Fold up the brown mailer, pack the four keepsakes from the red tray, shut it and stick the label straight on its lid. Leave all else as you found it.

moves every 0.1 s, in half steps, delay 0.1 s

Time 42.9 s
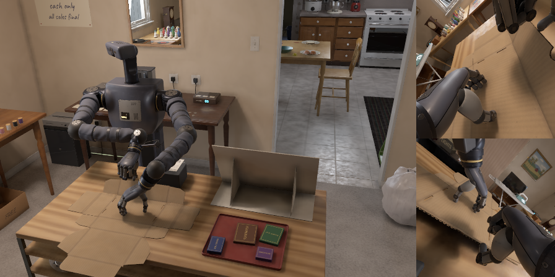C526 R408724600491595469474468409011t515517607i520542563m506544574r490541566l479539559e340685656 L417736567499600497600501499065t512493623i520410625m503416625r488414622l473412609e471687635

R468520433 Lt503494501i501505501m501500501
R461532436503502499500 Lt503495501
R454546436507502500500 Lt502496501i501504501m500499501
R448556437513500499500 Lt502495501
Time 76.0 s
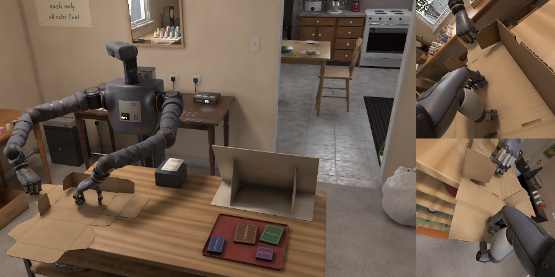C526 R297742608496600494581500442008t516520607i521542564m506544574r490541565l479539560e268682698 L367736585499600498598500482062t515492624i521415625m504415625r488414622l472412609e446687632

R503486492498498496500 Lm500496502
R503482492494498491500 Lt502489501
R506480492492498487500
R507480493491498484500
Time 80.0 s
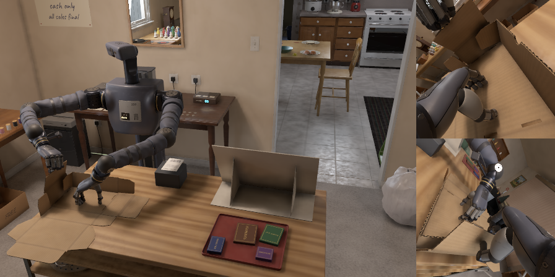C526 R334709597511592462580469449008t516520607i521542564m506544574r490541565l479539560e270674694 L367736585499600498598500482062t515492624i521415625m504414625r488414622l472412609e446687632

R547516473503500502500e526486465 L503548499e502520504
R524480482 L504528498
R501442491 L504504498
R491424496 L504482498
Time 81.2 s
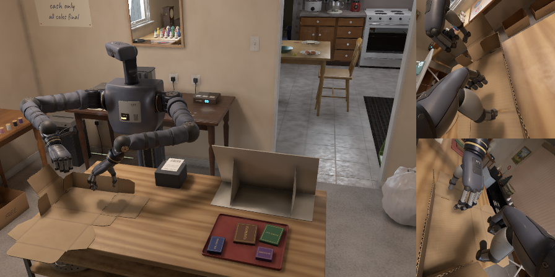C526 R344710595503598479566482427007t516521606i521542564m506544574r490541565l479539560e276663685 L382723597501600494600500507062t516491624i521414625m504414625r488414622l472412609e476679636

R509552504521528502500 L557478541496466499500
R508562506521528502500e519504479 L560478540496466499500
R506570506520528499500e519510479 L562480541496466499500
R501550506514518500500e516506484 L567482544493466500500
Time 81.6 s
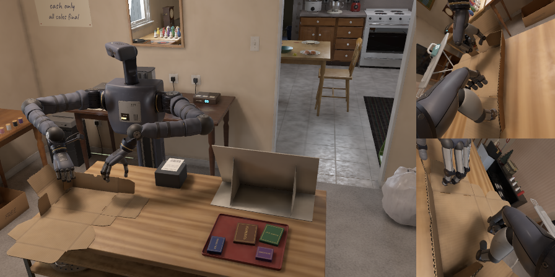C526 R345722597500600494549495413007t516521606i521542564m506544574r490541565l479539560e281664681 L395717606502599490595501532062t516492624i521414625m504414625r488414622l472412609e492674643

R501522503e507504493 L575484545494468498500
R502502501500502500500 L582484547496470499500
L582484547496476499500
L555492532498484499500
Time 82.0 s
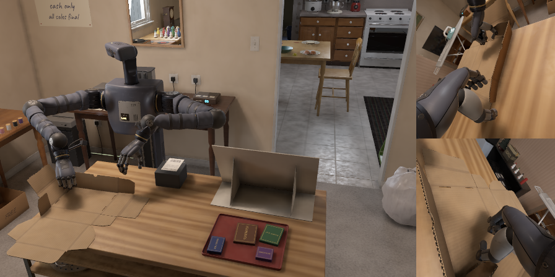C526 R345728598500600500542500409007t516521606i521542564m506544574r490541565l479539560e283665679 L411713615505599486584503554062t516492624i521414625m504414625r488414622l472412609e507672654

L523498513
hold
hold
hold
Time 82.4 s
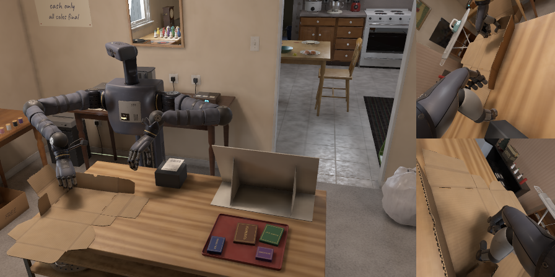C526 R346728598500600500541500409007t516521606i521542564m506544574r490541565l479539560e282665679 L418712619506599485580504560062t516492624i521414625m504414625r488414622l472412609e513672660

hold
R501498503
R501498503
R501496506
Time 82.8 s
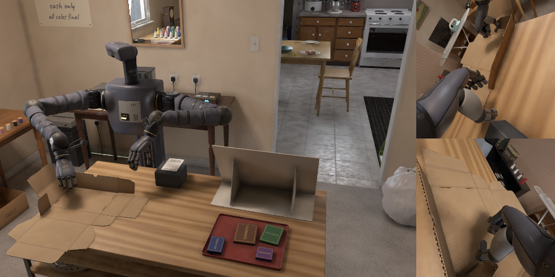C526 R346728598500600500541500409007t516521606i521542564m506544574r490541565l479539560e282665679 L418712619507599485580503559062t516492624i521414625m504414625r488414622l472412609e512672660

R503496507
R502496504
hold
hold
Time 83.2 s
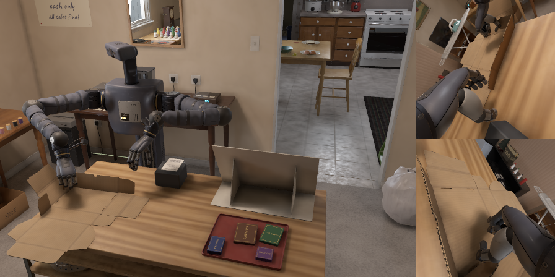C526 R346728599500600500542500409007t516521606i521542564m506544574r490541565l479539560e282664679 L418712619507599485580503559062t516492624i521414625m504414625r488414622l472412609e512672660

hold
Lm500501500
Lt500505501i499495501m500512496r500505499l500501500
Lt500512501i497488501m501530483r500523491l502516501
Lt499517499i495485499m502536465r502542470l505537490
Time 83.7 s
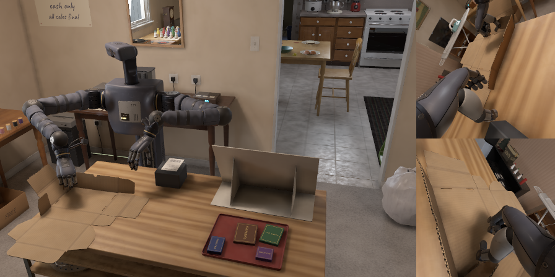C526 R346727599500600500541500409007t516521606i521542564m506544574r490541565l479539560e282664679 L418712619507599485580503559063t515495625i520410626m504423622r488418621l473413609e512672660

Lt500515498i496487497m502525460r502537453l506545467
Lm501511473r502518461l503528455
Lr501504480l502509467
Lm500501494
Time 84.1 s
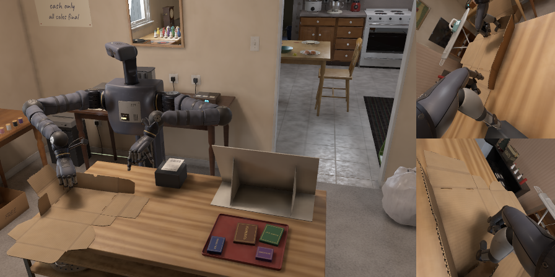C526 R346728599500600500541500409007t516521606i521542564m506544574r490541565l479539560e282664679 L418712619507599485580503559072t515512623i516395624m506456580r490460572l478462570e512672660

Lm500500495r500500498
Lr500500498l500500498
Lr500500498l500500498
Lr500500498l500500498
Ll500500498
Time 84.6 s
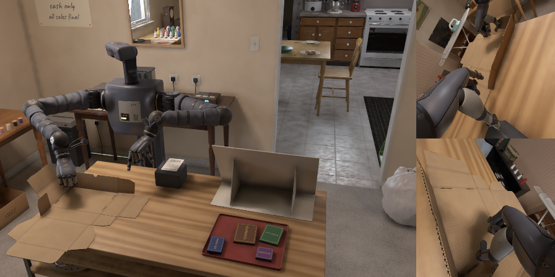C526 R346728599500600500541500409007t516521606i521542564m506544574r490541565l479539560e282664679 L418712619507599485580503559072t515513623i516394623m506456574r490460567l479461561e512672660

Rt500499502i499497506m500500502 Lr500499499
Rt501494510i499495530m499501515r500497507l501499502
Rt501481517i501519556m498519539r499504532l502496516
Rt501472514i502554553m498543546r497535553l498514541
Rt500476505i501562526m499552530r499565544l493548544
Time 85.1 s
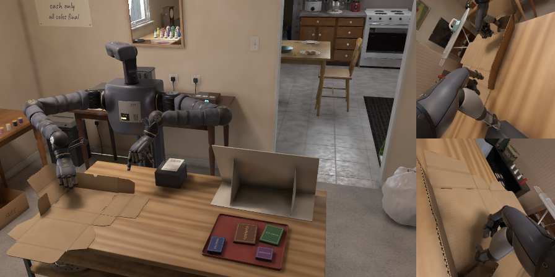C526 R346728599500600500541500409028t517507622i521548613m505553606r488540590l480535572e282664679 L418712619507599485580503559072t515513623i516394623m506456574r490460567l479461560e512672660

Rt498488500i499541502m500537510r500559519l492560524
Rt498495499i499520496m500521500r499526502l495547500
Rt498498499m500511500r499510498l499521494
Rr499505499l500509495
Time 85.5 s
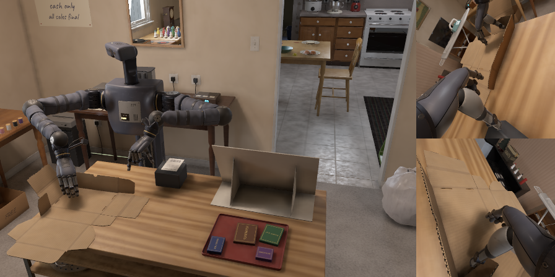C526 R346728599500600500541500409096t516489623i521604625m504602625r488602623l472599605e282664679 L418712619507599485580503559072t515513623i516394623m506456574r490460567l479461560e512672660

Rm500503500
hold
hold
hold
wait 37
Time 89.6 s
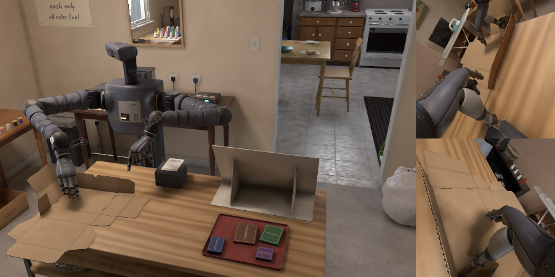C526 R346728599500600500541500409096t515488623i521606624m504606625r488607622l472603603e282664679 L418712619507599485580503559072t515513623i516394623m506456574r490460567l479461560e512672660

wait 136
R497514505t500514502i500492501m500491500r500492500l500493504 L501508503500502500500
R497528508t500518502i500488501m500488500r500488500l500490505 L499518504500504500500
R498536506t500515501i500486500m500488500r500488500l500490505 L501526503
R501534503t500511500i500488500m500488500r500488500l500489503 L500532500
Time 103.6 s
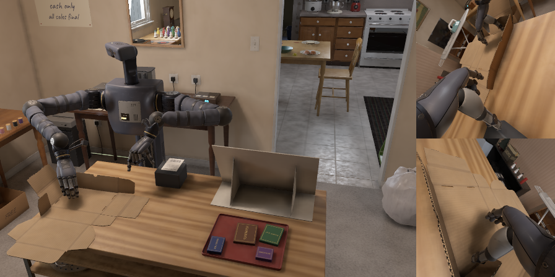C526 R346730600500600500541500409083t515500625i521597625m504598625r488599622l472596607e282666679 L418714620506599485581503558072t515513623i516394623m506456574r490460567l479461560e513672660

R500534500t500512500i500488500m500488500r500488500l500489501 L499534497
R502536501t500506500i500488500m500488500r500488500l500494500 L498534496
R501536503t500504500i500495500m500495500r500495500l500496500 L498532496
R498550503t501504500i500496500m500495500r500495500l500497500 L499534494
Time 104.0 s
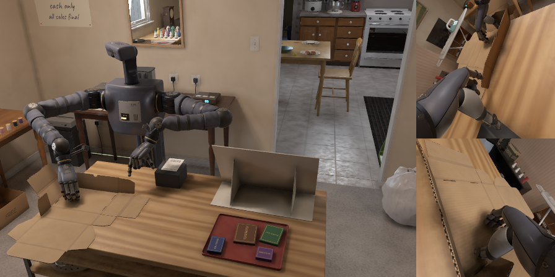C526 R346736600500600500541499409057t514510625i521581625m504583625r488583622l472583609e282669679 L418721620506599485581503558072t515513623i516394623m506456574r490460567l479461560e513675660

R496554502m500496500e502520497 L500536493
Rt502505500r500497500e501514498 L497532486
L491514467500492500500
L482496447500484500500
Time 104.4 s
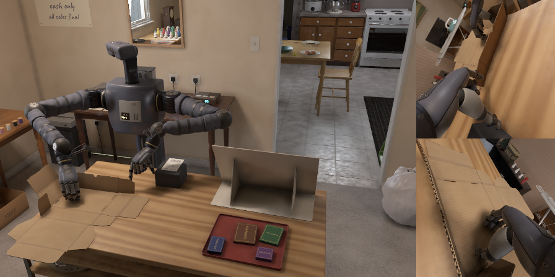C526 R346736599500600499541499409055t513508624i520577625m504580625r488579622l472580609e283668678 L418728619506599485581504558072t515513623i516394623m506456574r490460567l479461560e512678660

Rt503507501 L468488440500476500500e460494456
Rt503508501 L457490442500470500500i499500500
Rt503503501i501501501m500500501 L447494457500468500500
Rt503516500i500494500m500497500 L440494472500468500500
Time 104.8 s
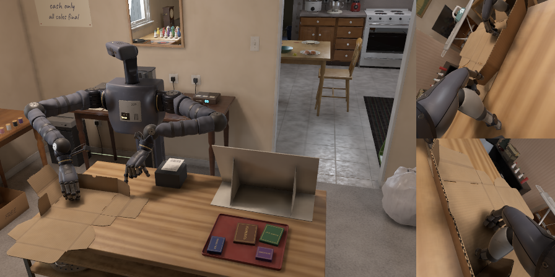C526 R347736599500600499541499409055t512508624i520577625m504579625r488578622l472580609e283668678 L413726609508599486571504570071t515513623i516396624m506456574r490460567l479461560e504677652

Rt504528496i500488498m500494499 L435490493500470500500i500497499
Rt505536493i500484497m500492498 L434488509500472500500i500496498
Rt505534494 L437490518500474500500
Rt505530496i500491499m500496500 L445494518501478498500i501496499e427492466
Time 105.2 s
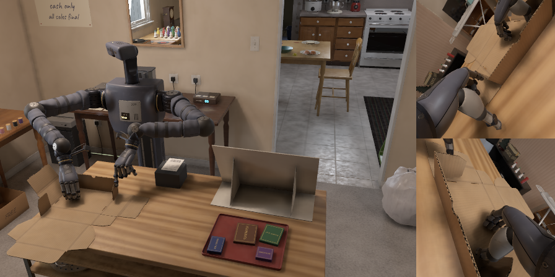C526 R346736600500600500541499409047t512511623i520573624m504574624r488578622l472580609e283668678 L400723609511599488553504585071t515513623i514396624m506456574r490460567l479461560e489678641

Rt505521498i500503501m500500501 L464502507501486498500i502498500
Rt504515499i500507502m500502501 L486506496i502502501
Rt504511500i501509502m500504501 Li502504501
Rt504509500i501510502 Li501505501
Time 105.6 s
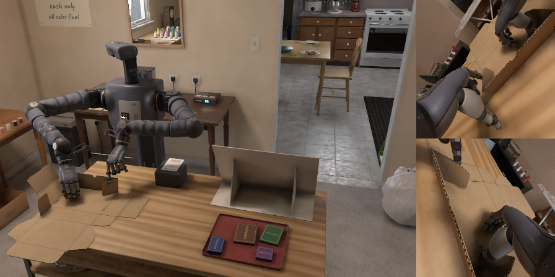C526 R346736601499600501542501409036t512516623i520563623m504570623r488578622l472580609e283668678 L392722613513599489543504590073t515513623i515393623m506456574r490460567l479461560e478677636

Rt504508501i501510502m500505502 Li501504501
Rt504507501i500510502 Li501504502
Rt503507501 L498508489i501505502
Rt503507500m500504501 L497510486i500506502
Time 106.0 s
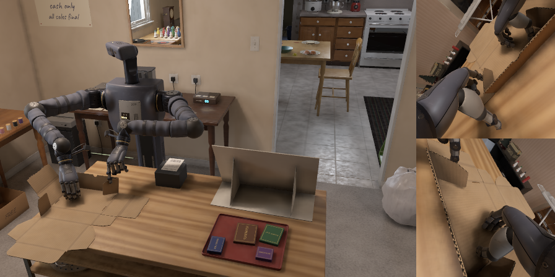C526 R346736601499600501542501409042t512513624i521568624m504572624r488578622l472580609e283668678 L393722612513599489543504590070t515513623i516398624m506456574r490460567l479461560e479677636

Rt503506500i500508501 L497510483
Rm500504501 L496510485
Ri500508502
hold
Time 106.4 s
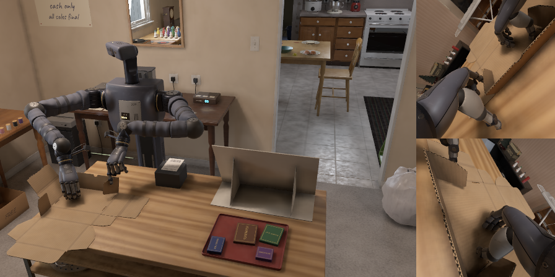C526 R346736600500600500542500409044t512512623i521569624m504573624r488578622l472580609e283668678 L393723611513599489543504590067t515513623i515404626m506456574r490460567l479461560e478678636

Li500500499
Rt504506501 Li500499499
hold
Rm500503501
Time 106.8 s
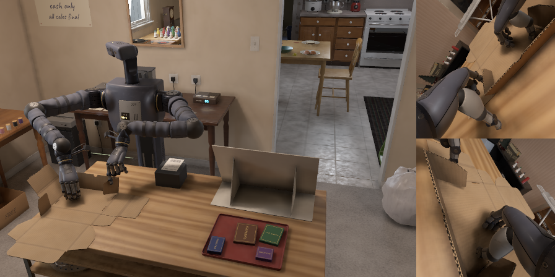C526 R346736600500600500542500409044t511512623i521568624m504574624r488578622l472580609e283668678 L393723611513599489543504590067t515513623i515404625m506456574r490460567l479461560e478678636

Ri500508501
Li501500501
Li501501501
Li501502501
Rt504508500i500506501
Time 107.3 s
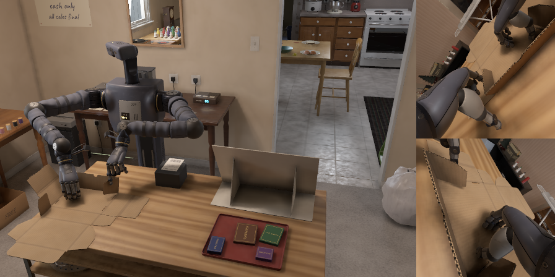C526 R346736600500600500542500409045t512511623i521570624m504574624r488578622l472580609e283668678 L393723611513599489543504590068t515513623i516403626m506456574r490460567l479461560e478678636

Rt504509500m500502501 Li500501500
L498506492
Ri500505502 Li500499499
Rt504510501
Li500498500
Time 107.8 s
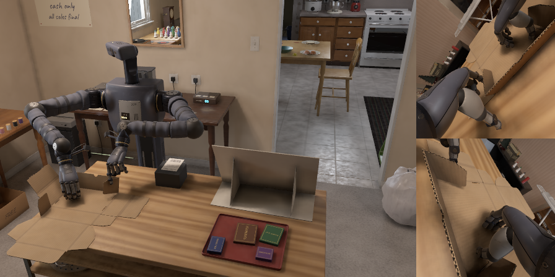C526 R346736600500600500542500409045t512512623i521570624m504574624r488578622l472580609e283668678 L393723611513599489543504590067t515513623i516404626m506456574r490460567l479461560e478678636

Li500499500
Rt504508501i500506501m500502501
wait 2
Rt504507500i500507501 Li501501500
Rt504506500m500503501
hold
Li500501501
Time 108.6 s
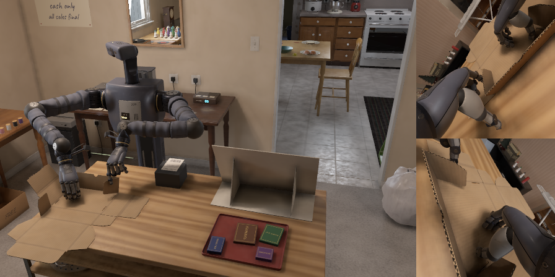C526 R346736600500600500542500409045t512511624i521569624m504574624r488578622l472580609e283668678 L393723611513599489543504590067t515513623i516404626m506456574r490460567l479461560e479678636

hold
L492506490502500501500t499489501i499510500
L481506485502496504500t500484501i500510495
L472508481501494506500t500486498i500507492
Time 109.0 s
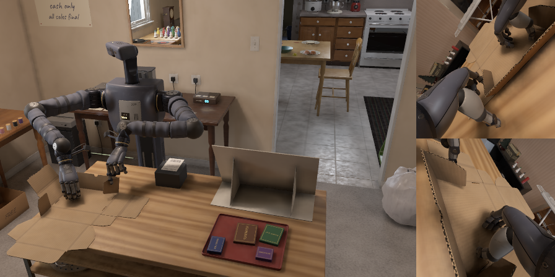C526 R346736600500600500542500409045t512511623i521569624m504574624r488578622l472580609e283668678 L392723611512599490543504590057t515506624i515411626m506456574r490460567l479461560e478678636

L468514479501494506500t500489493i501509483
L468524479501494506500t500488485i501509486
Rt503507501 L467532481501492506500t501490485i502509491
L467534481500492507500t501489490i499494505
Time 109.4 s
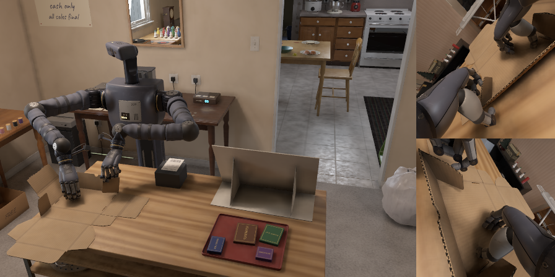C526 R346736600500600500542500409045t512511623i521569624m504574624r488578622l472580609e283668678 L386725608508599490538506592032t516487613i516423608m506456574r490460567l479461560e473680635

L470526480501494506500t501489496
Rm500502501 L477518484502496504500t501490499
Rt504508500i500506501 L486514488t501491500
hold
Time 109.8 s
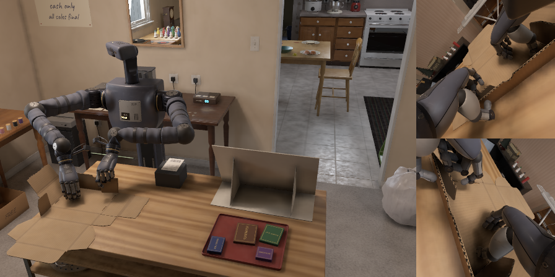C526 R346736600500600500542500409045t511512624i521570624m504574624r488578622l472580609e283668678 L380728607504599491534507594023t517475607i515417615m506457572r490460567l479461560e468683634

L498512492
Lt499506499i501505499r500500499l500499499
Lt500500498i502514498m500500499r500500497l501499498
Lt501492496i503522494m501500497l501500497
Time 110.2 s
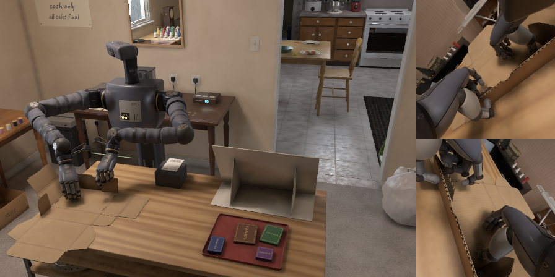C526 R346736600500600500542500409045t512512623i521570624m504574624r488578622l472580609e283668678 L380729607504599490534508594021t517474606i515420614m506456572r490460566l478461559e467684634

Lt501486495i503520493r500500497l501500497
Lt501487495i502514491m500500497r500500497
Lt503481493i503511490m500500497r500500497l500500498
Lt502482493i501506494m500500497r500500497l500500498
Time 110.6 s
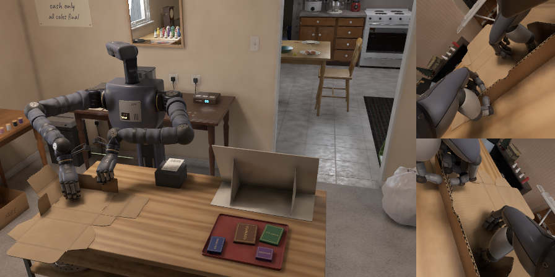C526 R346736600500600500542500409045t512512623i521570624m504575624r488578622l472580609e283668678 L380729607505599491534507594003t517467604i519443605m506455569r490460562l479461556e467684634

Lt501486496i500502498m500500497r500500497l500499498
Lt501491496i500500499m500500497r500499497l500499498
Lt501495498i500499500m500500498r500499497l500499498
Ri500505501 Lt501499499i500498500m500500498l500499498
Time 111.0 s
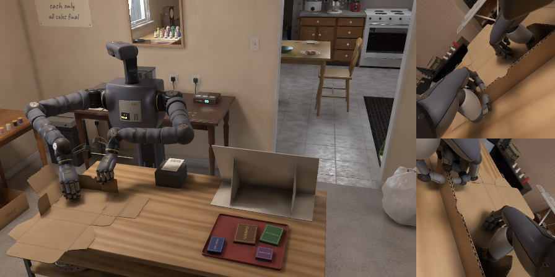C526 R346736600500600500542500409045t512512623i520570624m504575624r488578622l472580609e283668678 L380729607505599491534507594001t518462605i518440606m506454565r490459558l479460553e467684634

Lt500501500i499497501m500501498r499499498l500499498
Rt504509501 Li499496501m500501500r499498499l500499499
Lt500499501i500500501m500501502r500499501l500500501
Lm500501503r500500503l501501502
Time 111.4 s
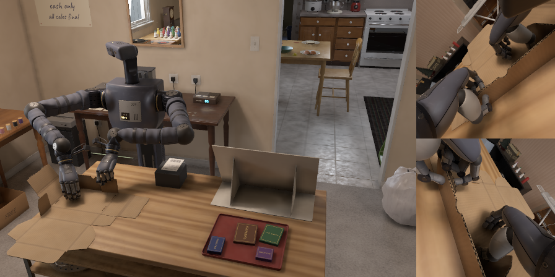C526 R346736600500600500542500409045t512512624i521570624m504575624r488578622l472580609e283668678 L380729607504599491534507594003t518464605i518435607m506455563r490458556l478458551e467684634

Lt500498500i501503499m500501503l501501502
Li500502499
hold
Rt504508500 Lm500500503l500500501
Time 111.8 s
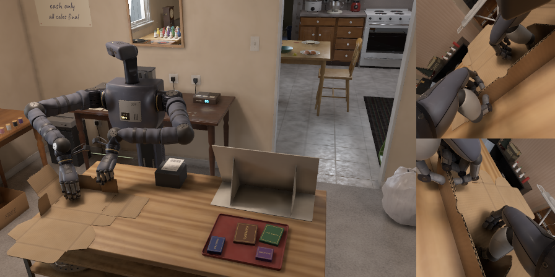C526 R346736600500600500542500409045t512512624i521570624m504575624r488578622l472580609e283668678 L380729607504599491534507594001t518463605i518437607m506456564r490458559l479459553e467684634

Rt504507500 L498510484t500499500i501500500m500500501
L497510476t500501500i501500500m500499500l500500499
L497508476t500502500i500498500m500500499l500500499
L497504479t500502501i499497500m500501500e498494499
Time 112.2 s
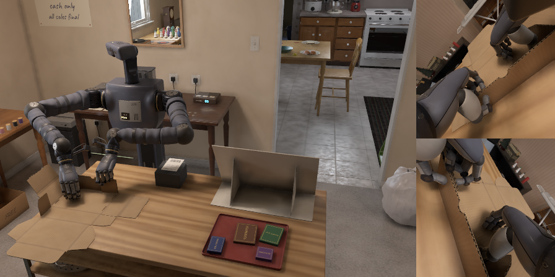C526 R346736600500600500542500409045t512512623i521570624m504575624r488578622l472580609e283668678 L380729605505599491534507594004t518466606i519437607m506455565r490458559l478459553e467684634

Rt504508501 L497496483t500502500i499496500e501488498
L497482486t499507500i499492500m500500503r500501502l500500502e501486498
L498464489t498510498i499490500m500500506r500502503l500500503e504478498
L497446493t498510499i499493500m500500506r500501505e502468497
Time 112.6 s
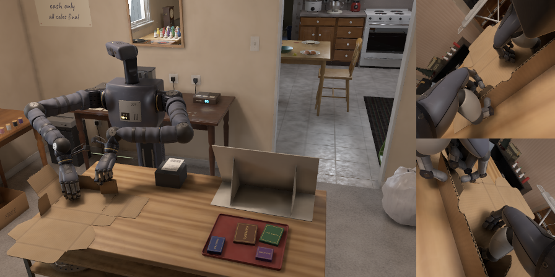C526 R346736600500600500542500409045t512512624i521570624m504574624r488578622l472580609e283668678 L379725604504599491534507594014t517472607i517430607m506456566r490459560l478459554e467682633

L509452479498506499500t499508499i500499501m500500505r500500504
L525476452496518495500t500502500m500500504r500500502l500500502
L536500432494528494500t500499500i500502500r500500502
L532512430493532493500
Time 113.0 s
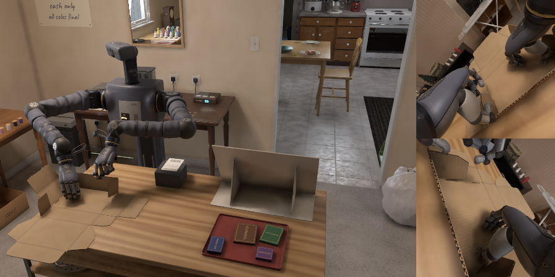C526 R346736600500600500542500409045t512512624i521571624m504575624r488578622l472580609e283668678 L383717599506599488542509590024t516480606i517426608m506457573r490460565l478459557e470677634

L526516436493534493500
L521518440493532493500l501501501
L518520440493532493500
L518520440491532492500e517498507
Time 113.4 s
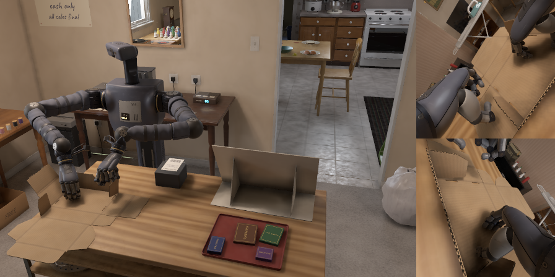C526 R346736600500600500542500409045t512512624i520570624m504574624r488578622l472580609e283668678 L389719587507598480563511577022t516479606i517427607m506457574r490460566l478460558e478677636

L517522439491532492500l500501501e511500505
L514524440492532494500e509500504
L513530441492532494500e502508501
L513532437493532493500e494512498
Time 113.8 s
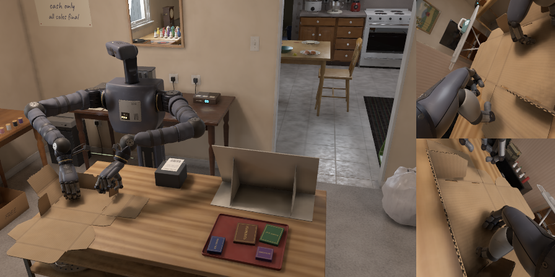C526 R346736600500600500542500409045t512512624i520570624m504574624r488578622l472580609e283668678 L393722576507596472580512559022t516479606i517427607m506457574r490460566l478461559e480677637

L511536433493534493500e488514497
L511544426491534492500e475516491
L509548417491532492500
L507552411493528493500
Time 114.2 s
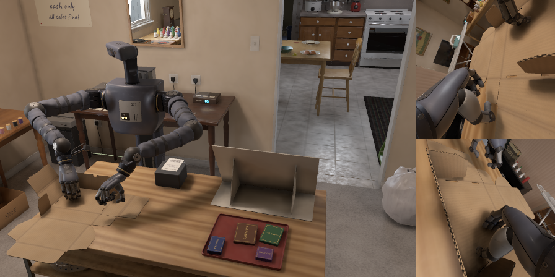C526 R346736600499600500542500409046t512512624i520571624m504574624r488578622l472580609e283668678 L395729562504594465592510537022t516479606i517427607m506457574r490460566l478461559e477680636

L504544428495520497500
L501526462497510498500
hold
L498508492
